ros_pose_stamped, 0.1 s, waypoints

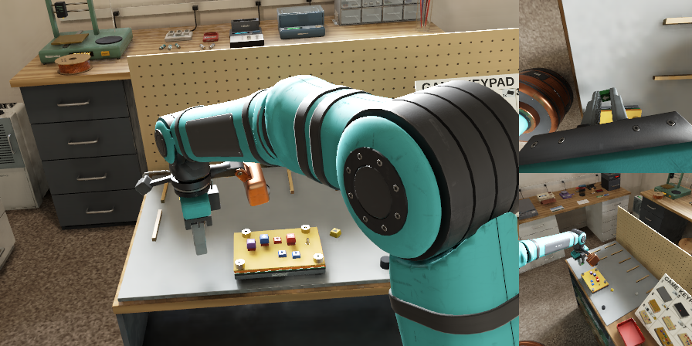R 777 79 811, 0 0 -100, 98 -21 0, 17. Base. Camera -30 287 1412, 81 -34 -49, -42 -91 -6
pose: {position: {x: 0.7768, y: 0.0794, z: 0.8107}, orientation: {x: -0.778, y: -0.629, z: -0.001, w: 0.001}}
gripper: {position: 0.0173}
base: {forward: 0.0000, left: 0.0000, turn_left: 0.000}

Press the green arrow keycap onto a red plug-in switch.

pose: {position: {x: 0.7759, y: 0.0776, z: 0.8147}, orientation: {x: -0.652, y: -0.758, z: -0.002, w: -0.001}}
gripper: {position: 0.0105}
base: {forward: -0.0004, left: -0.0003, turn_left: 0.000}
